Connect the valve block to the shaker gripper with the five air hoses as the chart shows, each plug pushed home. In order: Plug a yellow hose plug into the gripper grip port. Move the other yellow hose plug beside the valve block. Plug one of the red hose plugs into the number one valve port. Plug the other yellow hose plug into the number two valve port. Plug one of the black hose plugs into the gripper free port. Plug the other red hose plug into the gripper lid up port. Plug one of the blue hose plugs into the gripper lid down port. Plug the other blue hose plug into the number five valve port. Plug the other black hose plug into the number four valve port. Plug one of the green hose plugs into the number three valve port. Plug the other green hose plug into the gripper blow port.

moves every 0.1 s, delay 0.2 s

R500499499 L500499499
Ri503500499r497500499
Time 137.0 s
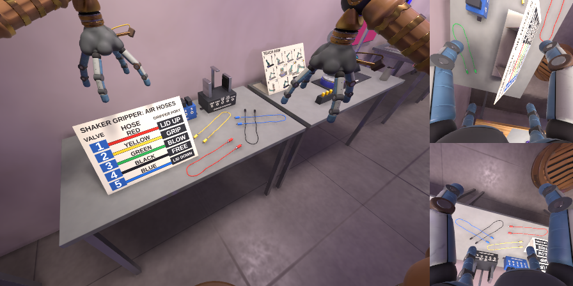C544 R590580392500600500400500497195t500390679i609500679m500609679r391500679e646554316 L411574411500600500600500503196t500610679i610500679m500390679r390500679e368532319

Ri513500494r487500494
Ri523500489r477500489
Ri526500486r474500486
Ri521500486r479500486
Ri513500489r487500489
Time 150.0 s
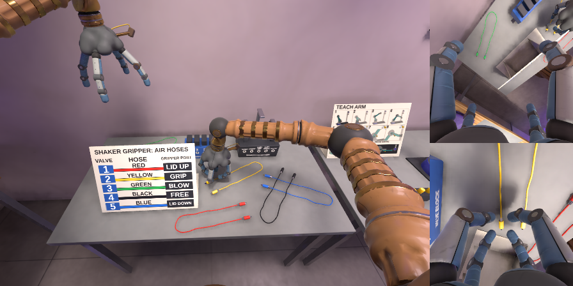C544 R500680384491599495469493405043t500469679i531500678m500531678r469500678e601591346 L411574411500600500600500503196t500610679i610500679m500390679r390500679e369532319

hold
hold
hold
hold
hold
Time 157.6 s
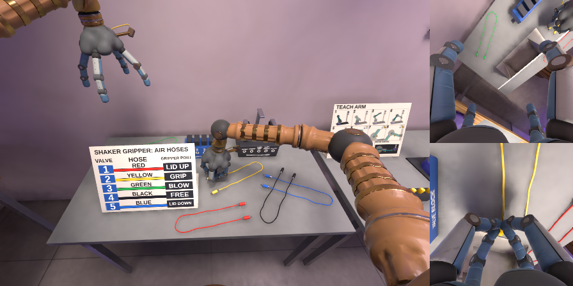C544 R500681383489599495469491405008t500487673i509500671m504515674r487496673e602593345 L411574411500600500600500503196t500610679i610500679m500390679r390500679e369532319

R501499499
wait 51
R504497499500504500500
R507495499500508500500
R511493498500511501500
R514492498500514501500e514497495
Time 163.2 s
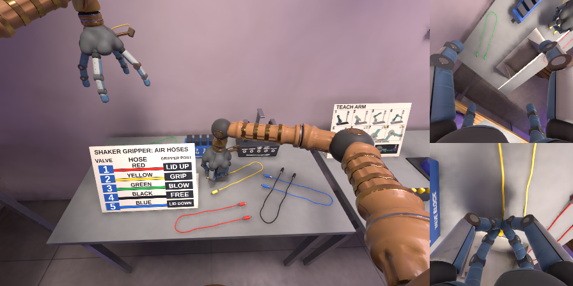C544 R501680383489599495465491407008t500487673i509500671m504515674r487496673e603593345 L411574411500600500600500503196t500610679i610500679m500390679r390500679e369532319

R515492499500516501500
R515492500500517500500
R513493500500516500500
R513495502500516501500
R514496502500516501500
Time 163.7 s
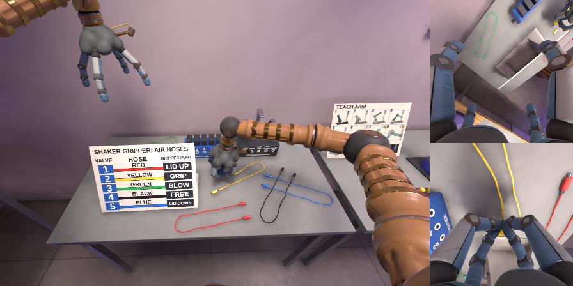C544 R508675383487599499440491420008t500487673i509500671m504515674r487496673e611592342 L411573411500600500600500503196t500610679i610500679m500390679r390500679e369532319

R515496502500516500500
R514495503500516500500e509499495
R514494504500516501500
R513495504500516501500
R513497504500516500500
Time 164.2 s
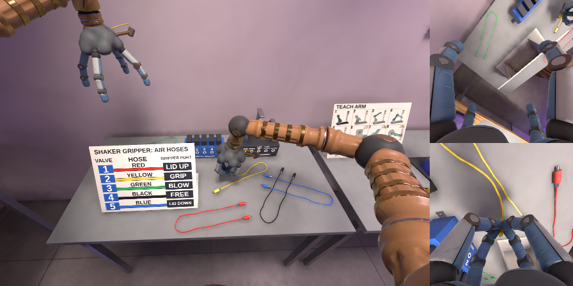C544 R515673386486599503419490443008t500487673i509500671m504515674r487496673e618592337 L411573411500600500600500503196t500610679i610500679m500390679r390500679e369532319

R513498505500516500500
R514499506500516501500
R513499505500516501500e506502495
R512499505500516500500
R512499506501516500500
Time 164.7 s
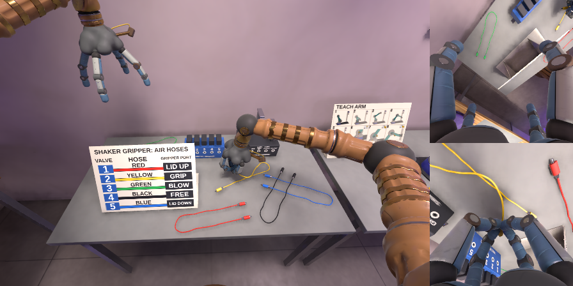C544 R522672389486599507405489471008t500487673i509500671m504515674r487496673e623594333 L411573411500600500600500503196t500610679i610500679m500390679r390500679e369532319

R512500507501516500500
R511501508500516500500
R512501510500516500500
R513502511501516500500e500502499
R514502511501517500500
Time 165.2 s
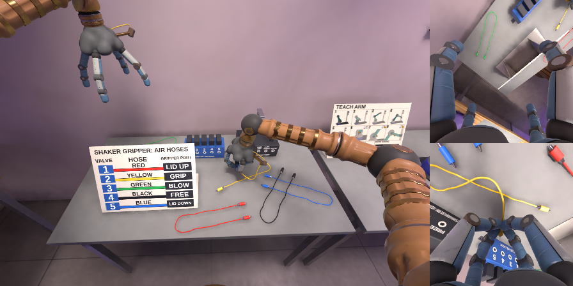C544 R529673394489599512401489502008t500487673i509500671m504515674r487496673e626596331 L411573411500600500600500503196t500610679i610500679m500390679r390500679e369532319

R514503512501516500500
R513504513500516500500
R512505514500516500500
R511505515501516500500
R512505515501516500500e495503503
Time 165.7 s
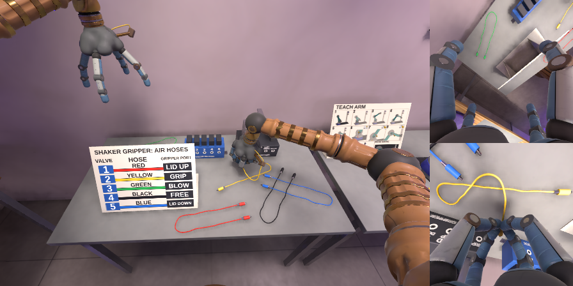C544 R536675401493599515406488533008t500487673i509500671m504515674r487496673e626599330 L411574411500600500600500503196t500610679i610500679m500390679r390500679e369532319

R512504514501516500500
R511503512501513500500
R508503508501509500500
R504502503
hold
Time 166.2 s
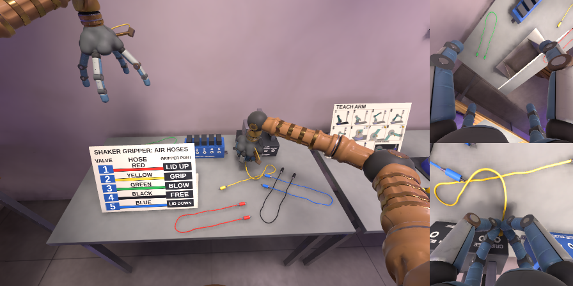C544 R543678409497599517419488558008t500487673i509500671m504515674r487496673e625601330 L411573411500600500600500503196t500610679i610500679m500390679r390500679e369532319

hold
hold
hold
R500499499500501500500
hold
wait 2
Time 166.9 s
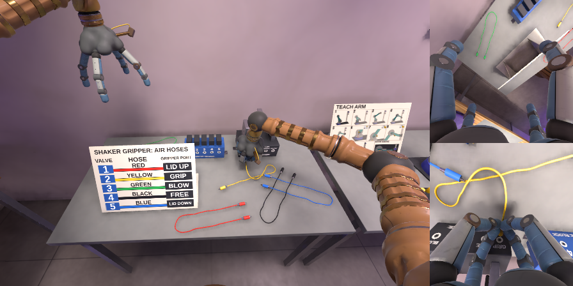C544 R543678410498598517421488560008t500487673i509500671m504515674r487496673e624601330 L411573411500600500600500503196t500610679i610500679m500390679r390500679e369532319

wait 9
R500499500500499500500
R500500500500498500500
R501500501501497500500
R503499502501497500500
R503498502501497501500
R502498501501497501500
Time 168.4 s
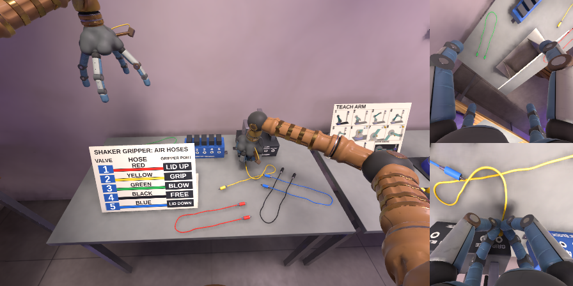C544 R543678410497598518419487557008t500487673i509500671m504515674r487496673e624601330 L411573411500600500600500503196t500610679i610500679m500390679r390500679e369532319

R501499501501497500500
R500499502
R500500503
R500500503
R500499502
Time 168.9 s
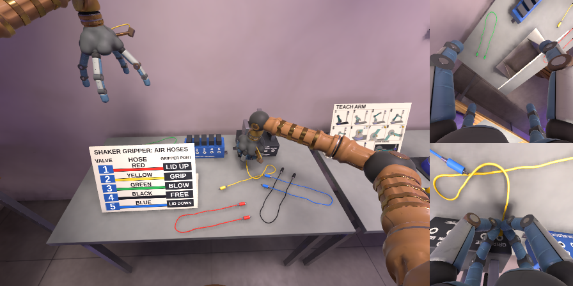C544 R544678412496598519416486553008t500487673i509500671m504515674r487496673e625601330 L411573411500600500600500503196t500610679i610500679m500390679r390500679e369532319

R500499502t500505497i493500496m500489493r510502494
R500499503m501490494
R500499499
Rt500506497m501490494
Ri492500496
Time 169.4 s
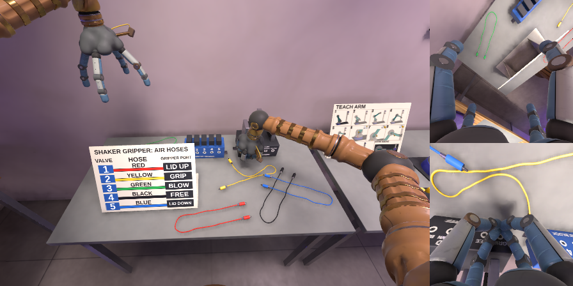C544 R544678414496598519417486553004t500488673i509500671m499511673r490498672e624601330 L411573411500600500600500503196t500610679i610500679m500390679r390500679e369532319

hold
Rm501489494r510502494
Rt500506497
R499500497499498500500
R495500493499495500500i491500495r511501494
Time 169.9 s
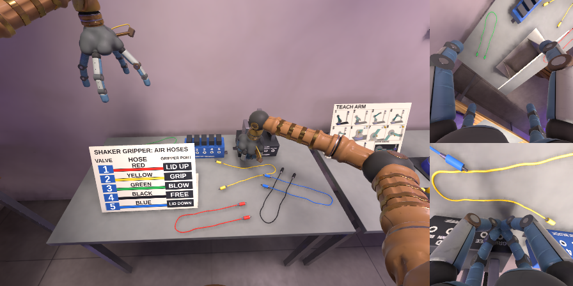C544 R544678413496598519417486553004t500488674i508500671m499512673r489499672e624601330 L411573411500600500600500503196t500610679i610500679m500390679r390500679e369532319

R492500490498492500500t500507496m501488492
R489500488497489499500
R486501489497486499500t500493504i510500506m501507504r492501504
R484501495497485498500t500498501i502500502m501499500r500501500
R484502500496485498500t500505497i494500497m501490495r509501495
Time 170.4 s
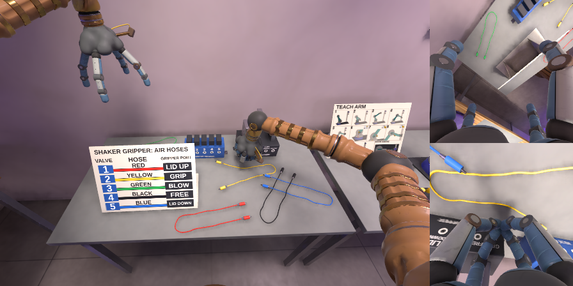C544 R540679409495599516411488544004t500488674i508500672m499511673r489499673e624601331 L411573411500600500600500503196t500610679i610500679m500390679r390500679e369532319

R482503503496485498500t500509495i488500493m500487492r513501493
R481504504496485498500t500494504i509500505m500508505r492501505e474494517
R483505504496485497500m500509505r490501506
R487508506496487497500r489501505
R490511506497490498500r495500502
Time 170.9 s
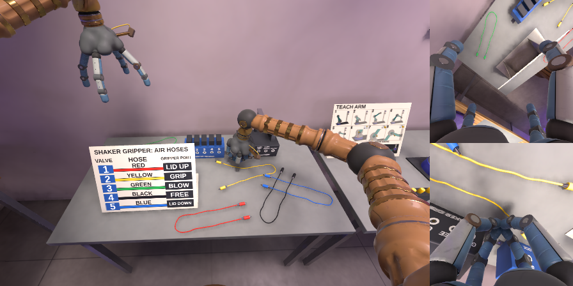C544 R529681410495600506401495513011t500484677i514499676m500514676r487500676e611598340 L411574411500600500600500503196t500610679i610500679m500390679r390500679e369532319

R494512505498492498500r499500500
R496512504498495498500
R498509503499497498500
R500504501
hold
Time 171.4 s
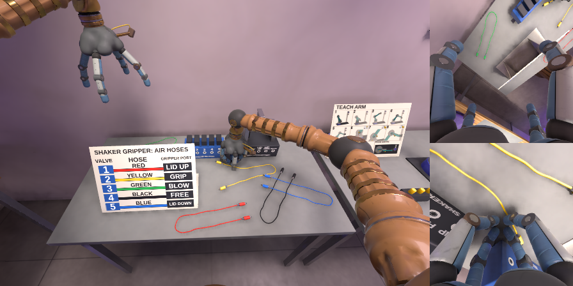C544 R525687412499600500400499498020t500480679i520499679m500520679r480500679e603599343 L411574410500600500600500503196t500610679i610500679m500390679r390500679e369532319

hold
R501500499
hold
R501501500
R501503500
R501499499i499500500
hold
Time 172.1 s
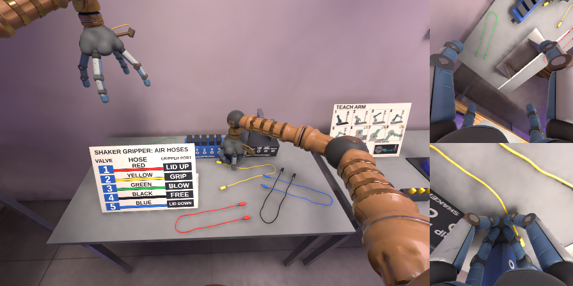C544 R525688413500600500400500497020t500480679i520500679m500520679r480500679e602599344 L411574411500600500600500503196t500610679i610500679m500390679r390500679e369532319

hold
hold
hold
hold
hold
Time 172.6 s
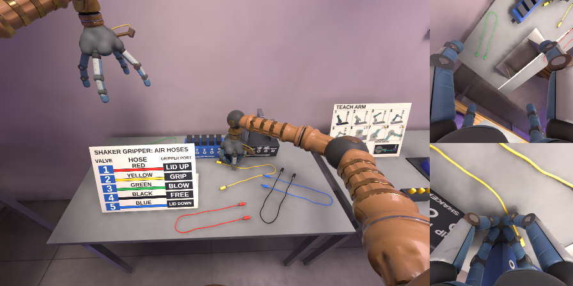C544 R525688413500600500400500497020t500480679i520500679m500520679r480500679e602599343 L411574410500600500600500503196t500610679i610500679m500390679r390500679e369532319

R500500499
R500500496
R501500492
R502500488i501500500
R502499485
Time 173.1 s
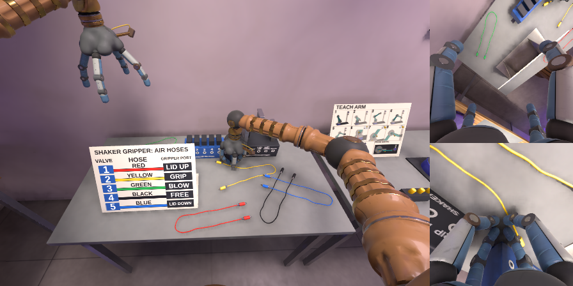C544 R525688413500600500400500497020t500480679i519500679m500520679r480500679e602599343 L411574410500600500600500503196t500610679i610500679m500390679r390500679e369532319

R502499484
R502500484i502500501
R502500484
R501500483
R501500483
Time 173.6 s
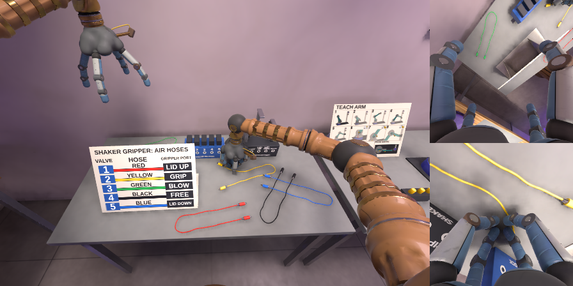C544 R526688405500600500400500497020t500480679i519500678m500520679r480500679e607601341 L411574410500600500600500503196t500610679i610500679m500390679r390500679e369532319

R502500483i502500501
R502500484
R502500484
R502500483
R501500483i503500501
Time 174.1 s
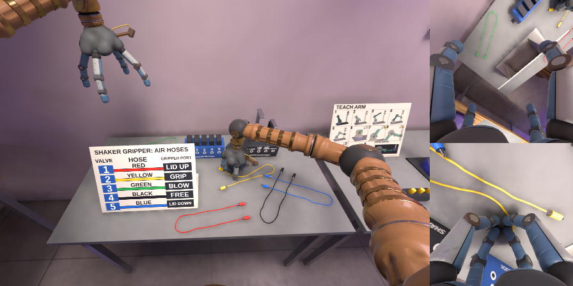C544 R526688397500600501400500497020t500480679i519500678m500520679r480500679e612603337 L411574411500600500600500503196t500610679i610500679m500390679r390500679e369532319

R502500484
R502500484
R502500484
R502500484
R501500486
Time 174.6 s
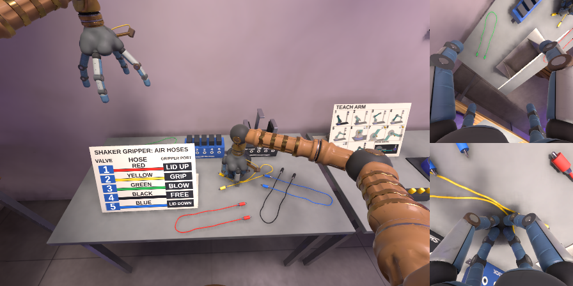C544 R527688388500600500400500497020t500480679i520500678m500520679r480500679e616604334 L411574411500600500600500503196t500610679i610500679m500390679r390500679e369532319

R500500490
R501500494i502500502
hold
hold
hold
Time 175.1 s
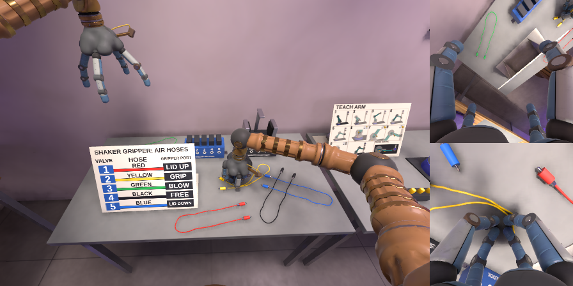C544 R527688382500600500400500497020t500480679i520500679m500520679r480500679e619606332 L411574411500600500600500503196t500610679i610500679m500390679r390500679e369532319

Ri503499501
R500497500
R499492501
R499486502500499500500i501500500
R500481502500496500500i499500499
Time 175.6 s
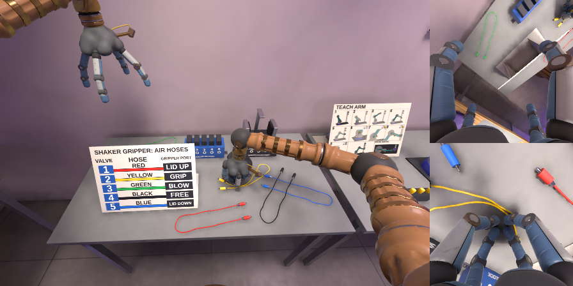C544 R527688382500600500400500497020t500480679i521500680m500520679r480500679e619605332 L411574411500600500600500503196t500610679i610500679m500390679r390500679e369532319

R501478500500493500500
R502478498500489500500
R504480496500487500500
R506480495500486500500
R507481494500485501500e508485500
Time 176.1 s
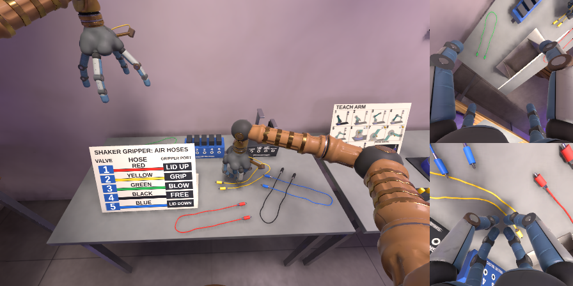C544 R527677382500600500401500483020t500480679i520500679m500520679r480500679e620600334 L411574411500600500600500503196t500610679i610500679m500390679r390500679e369532319

R510483495500485501500
R510486494499487500500
R509491494499490500500
R506495495500494500500
hold
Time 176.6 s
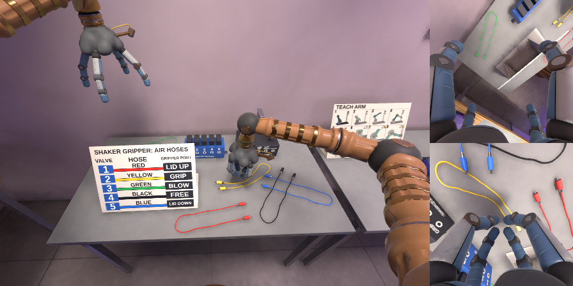C544 R532668380500600500409500458020t500480679i520500679m500520679r480500679e625592333 L411573411500600500600500503196t500610679i610500679m500390679r390500679e369532319

hold
hold
Rt500496501i504500502m500504501r495500502
Rt500477507i523500508m500523507r469500509
Rt500447508i578500505m500554508r420500504
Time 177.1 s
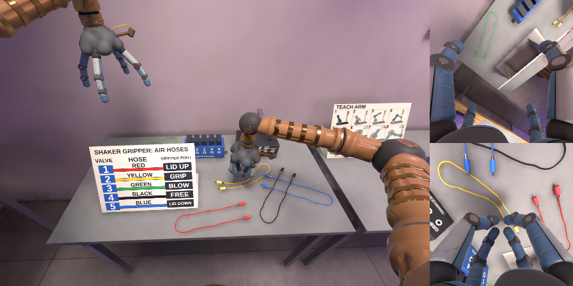C544 R533668379500600500411500455020t500480679i520500679m500520679r480500679e626592332 L411574411500600500600500503196t500610679i610500679m500390679r390500679e369532319

Rt500435503i604500487m500570502r397500486
Rt500446496i589501475m500565493r417500477
Rt500465493i553501473m500542491
Rt500478494i523500485
Rt500487496i512500491r486500489
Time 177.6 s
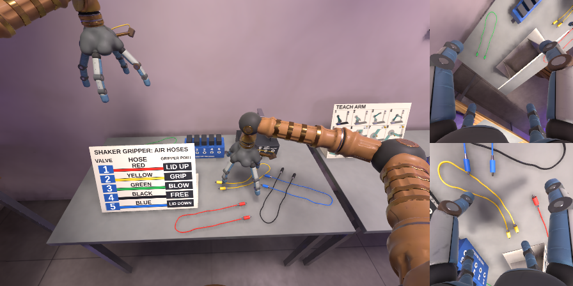C544 R533668379500600500411500455181t500401683i633500667m500602681r368500668e626592332 L411574411500600500600500503196t500610679i610500679m500390679r390500679e369532319

Ri506500495
R501499499
R499499499500498500500t500511500m500494500
R496499498500494500500t500514500i502500498m500488500
R492500498500490500500t500511500m500488500
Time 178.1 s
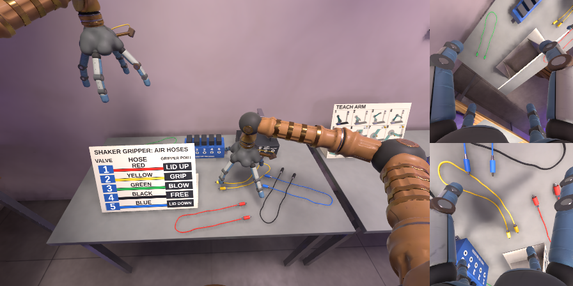C544 R533667379500600500411500455195t500389679i644500660m500609679r355500658e626592332 L411574411500600500600500503196t500610679i610500679m500390679r390500679e369532319

R490501499501487501500t500507500m500489500
R489502499501485501500t500505500m500489500
R488502498501484501500t500505500m500488500e491497507
R488503498501484501500t500506500m500489500
R489504499501484501500t500507500m500488500
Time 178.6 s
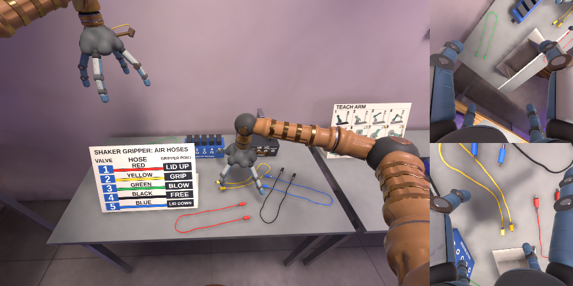C544 R528668379499600500424499435164t500406679i643500660m500590679r354500658e624591334 L411574411500600500600500503196t500610679i610500679m500390679r390500679e369532319

R489505500501484500500t500508499m500488500
R489506500501484500500t500508499m500488500
R488506500501485501500t500508500m500488500
R488506500501485501500t500508500m500488500
R489507499501486501500t500509500m500488500
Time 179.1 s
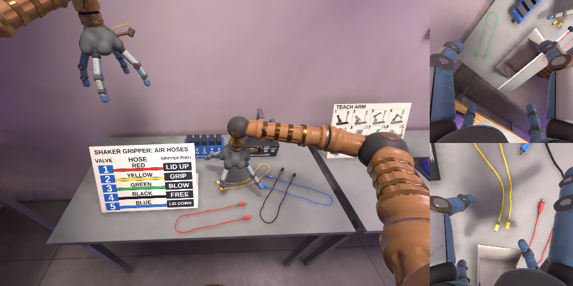C544 R521672379498600501448500415134t500418679i643500660m500572679r354500658e619590337 L411574411500600500600500503196t500610679i610500679m500390679r390500679e369532319

R489509499500487501500t500509500m500488500e489502505
R489510499500488501500t500510500m500488500
R488512499501488501500t500512500m500488500
R488513500501488501500t500512500m500488500
R488512501500488501500t500512500m500488500
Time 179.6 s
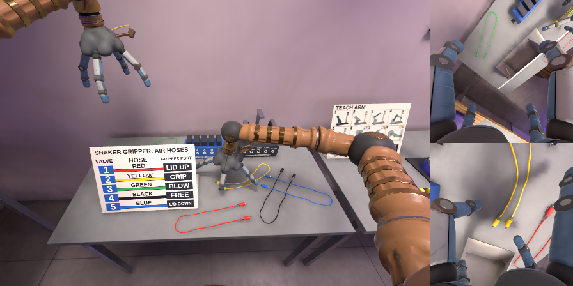C544 R514677379496600501472500404101t500433679i643500660m500554679r354500658e614592340 L411574411500600500600500503196t500610679i610500679m500390679r390500679e369532319

R490511501500489501500t500512500m500487500
R492509500501492501500t500512500m500487500
R496506499501495501500t500512500m500487500
R498502498t500512500m500487500
R500499499t500512500m500492499
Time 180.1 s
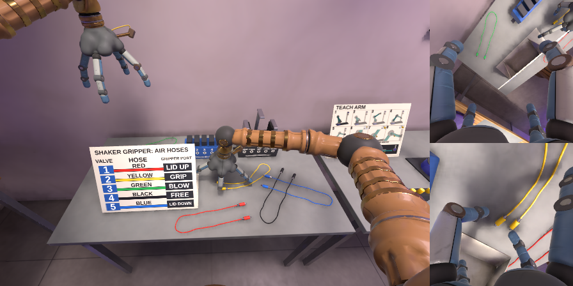C544 R508684380495600500492500400062t500453679i643500660m500535679r354500658e608595342 L411574411500600500600500503196t500610679i610500679m500390679r390500679e369532319

R501499499500500500500t500512500m500493499
R501499499t500512500
Rt500509500m500499500
Rt500503498i502500498m500492497r501500501
Rt500502500i503500497m500499500r499500500
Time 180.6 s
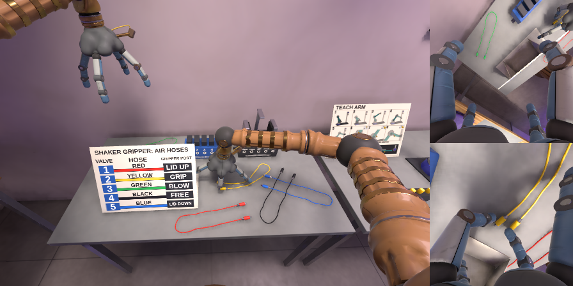C544 R508684380495600500493500400031t500472679i643500660m500523679r354500658e608596342 L411574411500600500600500503196t500610679i610500679m500390679r390500679e369532319

Rt500503499m500497499r500500501
R500500499t500509497i500500499m500491495r505500504
R500502499t500502500i503500497m500502501r500499500
R500504500t500501499i503500497m500497499r499500499
R501505500t500497502i506500495m500506503r497500498
